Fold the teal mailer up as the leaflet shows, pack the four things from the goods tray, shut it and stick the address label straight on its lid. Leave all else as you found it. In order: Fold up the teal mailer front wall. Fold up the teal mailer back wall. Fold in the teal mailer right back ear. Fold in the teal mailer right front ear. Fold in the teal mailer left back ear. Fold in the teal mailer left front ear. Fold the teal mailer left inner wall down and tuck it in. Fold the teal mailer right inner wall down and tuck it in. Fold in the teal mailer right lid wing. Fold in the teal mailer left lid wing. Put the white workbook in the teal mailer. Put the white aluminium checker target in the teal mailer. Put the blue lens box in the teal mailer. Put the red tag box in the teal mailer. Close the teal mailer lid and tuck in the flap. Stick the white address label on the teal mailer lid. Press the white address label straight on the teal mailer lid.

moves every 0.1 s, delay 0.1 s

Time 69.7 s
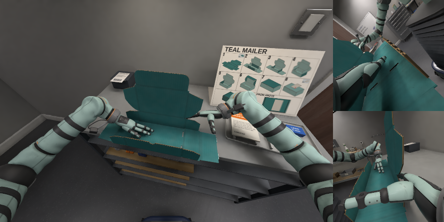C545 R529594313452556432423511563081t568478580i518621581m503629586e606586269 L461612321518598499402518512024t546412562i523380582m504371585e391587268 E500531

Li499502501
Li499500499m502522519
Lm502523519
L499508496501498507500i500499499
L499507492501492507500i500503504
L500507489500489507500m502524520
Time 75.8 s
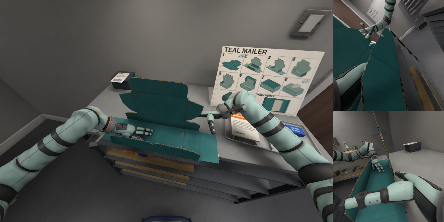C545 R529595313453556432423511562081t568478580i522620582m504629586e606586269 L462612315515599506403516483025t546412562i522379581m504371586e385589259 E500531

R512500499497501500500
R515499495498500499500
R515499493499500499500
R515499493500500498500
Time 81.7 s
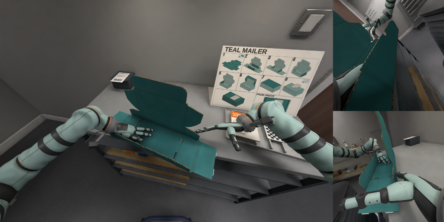C545 R544594296455555430425518563081t568478580i522620583m504628586e621581253 L462612315514599506402515484025t546412562i523379581m498370584e385588260 E500531

R515494488505496495500 Li500501500m499515514
R513493489504496495500 Lm500515514
R511494490503497495500 Li500501501m500516515
R509495491503497496500 Li500500501m501516515
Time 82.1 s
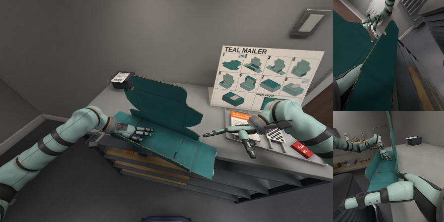C545 R551592291462563432423519561081t568478580i522620582m504628586e625575248 L462612315514599506402515484025t546412562i523379580m499370584e385588260 E500531

R506496493503498498500
R503497496501499499500 Li500502502m502517515
Lm502517516
Li500502502m503517516
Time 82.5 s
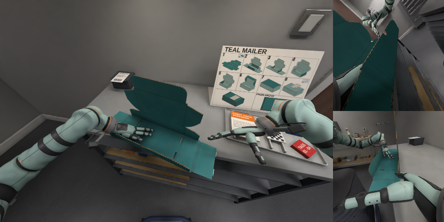C545 R554591288466567434422520560081t568478580i522620582m504628586e627571245 L462612315514599506402515484025t546412562i523378580m500370584e385588260 E500531

Li499502503m503517516
Lm504518516
hold
R500499501 Lm504518516
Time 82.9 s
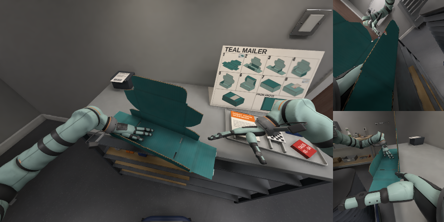C545 R555591288467567433422520559081t568478580i522620582m504628586e627571245 L462612315515599506403515483025t546412562i523379581m501370584e385588259 E500531

Li499502502m504518516
Li499502501m505519516
hold
Li498502502
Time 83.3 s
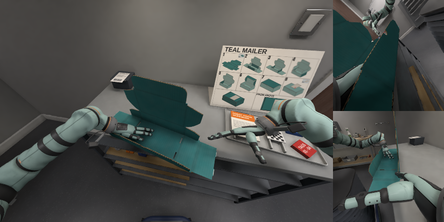C545 R555591289467567433422520559081t568478580i522620582m504628586e627571245 L462612315515599506403516483024t546412562i523380581m502371585e385589259 E500531

R500499500 Lm505519516
Rt514536500i500502498 Li499501501
Rt512572492 Li499502502
Rt489594484i500502498
Rt471576483 Li499501502m505520517
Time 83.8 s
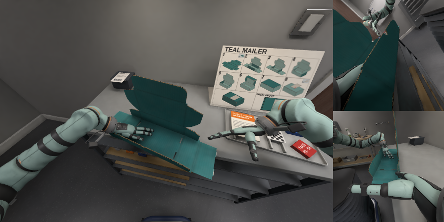C545 R555591289466567433422520559081t581508580i522621581m504628586e627571245 L462612315515599506403516483024t546412562i522380581m503371585e385589259 E500531

Rt470545487
Rt481518494 Lm506520517
Rt489507499 Li499502502
Rt492504500
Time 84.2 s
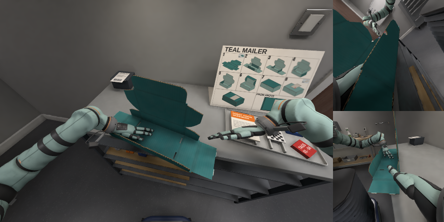C545 R555591289467567433422520559029t555584562i522621581m504628586e627571245 L462612315515599506403516483025t546412562i522380581m503371585e385589259 E500531

hold
R499500500502499499500
R499501500505497498500 Lm506521517
R499502499507495497500t501500500
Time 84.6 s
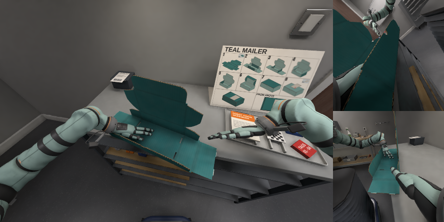C545 R555591289467568434422520559025t547587562i522621581m504628586e627571245 L462612315515599506403516483024t546412562i522380582m503371585e385589259 E500531

R498503499510494496500
R497504499511494496500
R497504499511493496500t499500500e496508503 Lm506521517
R497504499511493496500
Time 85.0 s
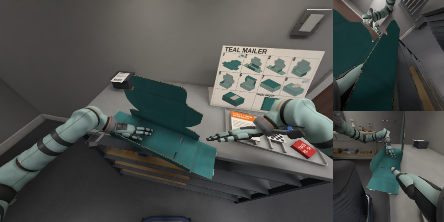C545 R554593289476578442418516555026t549587562i522621581m504628586e627572246 L462612315515599506403516483024t546412562i522380582m503371585e385589259 E500531

R496505499512493496500
R496505498512493496500 Li499501502
R496504498511493496500t498501500 Lm506521518
R495504499511493495500
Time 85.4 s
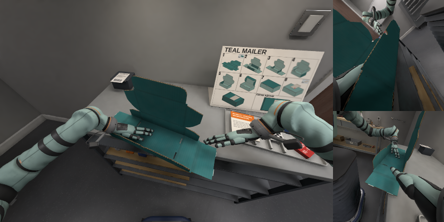C545 R553596289487588455413512548026t548587562i522621581m504628586e625575247 L462612315515599506403516483024t546412562i523380582m504371585e385589259 E500531

R495505501511492495500t501500500
R494505503511492496500t501500500 Li499501501m506520517
R492505505511492496500
R491505508511492495500
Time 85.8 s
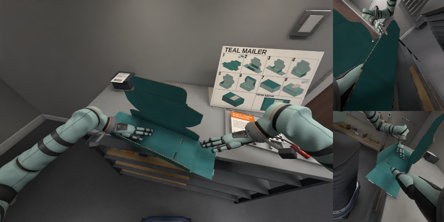C545 R551599290498595469409511540025t547587562i522621581m504628586e624578249 L462612315515599506403516483025t546412562i522380582m504370585e385589259 E500531

R490505510510493495500e488512514 Li499500500
R490505511510493496500 Lm505520516
R490505511510493496500
R491504510508494497500 Li499500500
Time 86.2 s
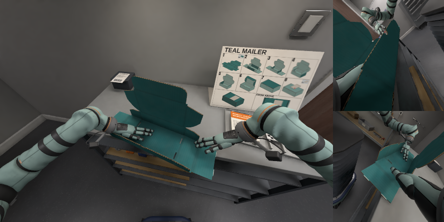C545 R547602295508599485406512531025t547587562i522621581m504628586e619582254 L462612315515599506403516482025t546412562i522379581m504370585e385589259 E500531

R492502508506495498500 Lm505522517
R495501505504497498500
R498500502
R500499500501500500500 Lm505522518
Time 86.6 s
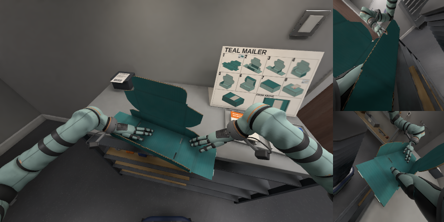C545 R544604299513599495404514525025t547587562i522621581m504628586e616584258 L462612315515599506403516483025t546412562i522379581m504371585e385589259 E500531

R500499499 Lm505523518
Li500501500
R500500500
R500502500 Li501502500
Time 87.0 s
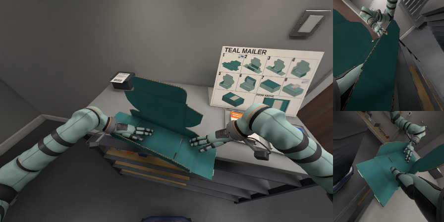C545 R544604299513599496404514525025t547587562i522621581m504628586e615585258 L462612315515599506403516483025t546412562i522379581m504371585e385589259 E500531

R499503500 Li501502502
R499503500 Li501500500m505523519
R499503499 Li501499499
R499503499 Li501500500
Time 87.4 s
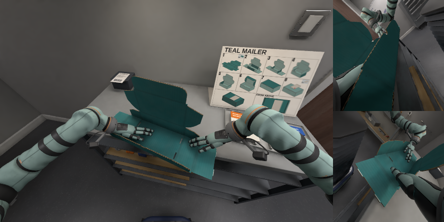C545 R544605300513599496404514525025t547587562i522621581m504628586e615586258 L462612315515599506403516483024t546412562i522380581m504371585e385589259 E500531

R499503500 Li500502502
R500503500 Li500500501
R500498500 Li500498499m504524519
Li500499499
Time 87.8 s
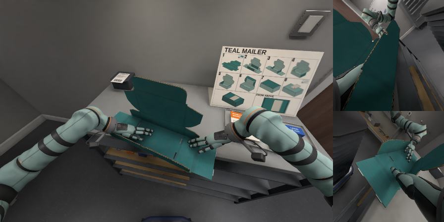C545 R544607300512599497404513525026t547587562i522621581m504630584e615587257 L462612316515599506403516482024t546412562i523380581m504371585e385589259 E500531

R500499500m500499502 Li499501501
hold
Rm500499501
hold
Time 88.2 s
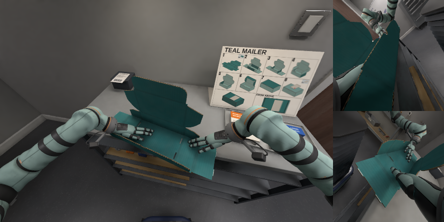C545 R544606300513599496404513525026t547587562i522621581m504629585e615586257 L462612316515599506403516483025t546412562i522379581m504371585e385589259 E500531

hold
R500500500 L499505498
R500501500 L499504498
L499504498m504524518
R500500499m500498502 L499503498
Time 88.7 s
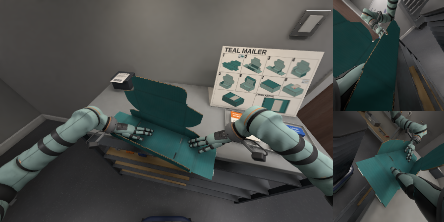C545 R544606300513599496404513525026t547587562i522621581m504630584e615587257 L462612315515599506403516483024t546412562i522380581m504372586e385588259 E500531

hold
R500501501m499498503 L498504498
R501501504500499499500 L498503499m504521515
R503500508500498499500m499497504
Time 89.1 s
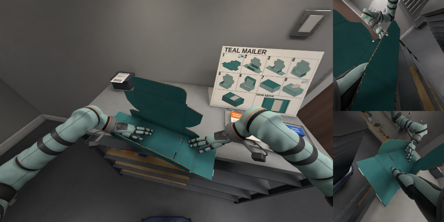C545 R544607300512599497404513525026t547587562i522621581m504630584e615587257 L462611315514599506403515483023t546412562i522380581m504373588e385588260 E500531

R503500510m498497503 L498503500
R503501510499499499500 Lm504518514
R503501510499498499500m496497504 L498503500m503517513
R502500510500499499500m496495506
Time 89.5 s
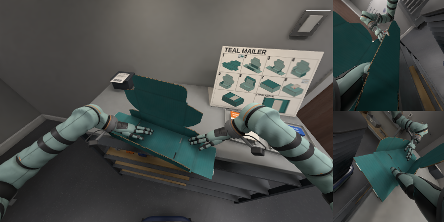C545 R545607304512599497403512522026t547587562i522621581m506631583e614587258 L462611316513599505402514483022t546412562i522380581m505375589e385587261 E500531

R502500510500499499500m495495506 L499503500m502516512
R503501510m495496504 Lm501515512
R503501511500499498500m494496505 L499503500m501514511
R502501511500499498500m494495506 L499502501m500513511
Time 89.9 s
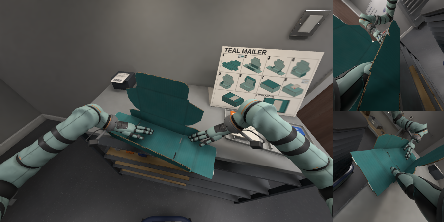C545 R546607308511599497403512519026t547587562i522621581m506631584e613587260 L462611316513599505402514483022t546412562i522380581m506375589e385587261 E500531

R502501511500499499500m493494506 Lm500513510
R502501510m493495505 Lm500512510
Lm500512510
Rm493493507 Lm500510509
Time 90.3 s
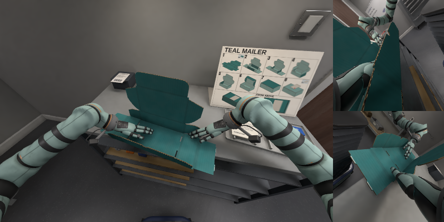C545 R547607312511599498402511516026t547587562i522621581m506631584e612586262 L462610316513599505402513483022t546412562i522380581m505375590e385587262 E500531

Rm493492508
R501500501499501498500m493492508 Lm501510509
Rm493492508
hold
